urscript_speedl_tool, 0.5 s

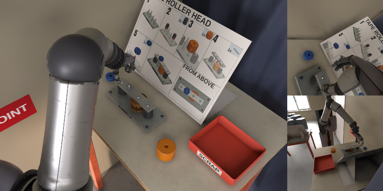R -67 649 670, 0 100 0, 51 0 86, 48, tips 13 9 104, 20 69 105, 5 69 105, -8 34 55. Base. Camera 747, 0 75 67, 100 0 0

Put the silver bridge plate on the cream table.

speedl(in_tool([-0.084, -0.028, 0.038, -0.01, -0.01, 0.48]), a=5)
rq_move(104)
set_thumb([0.000, 0.000, 0.000])
set_index([0.000, 0.000, 0.000])
set_middle([0.000, 0.000, 0.000])
set_ring([0.000, 0.000, 0.000])
set_base([0.000, 0.000, 0.000])
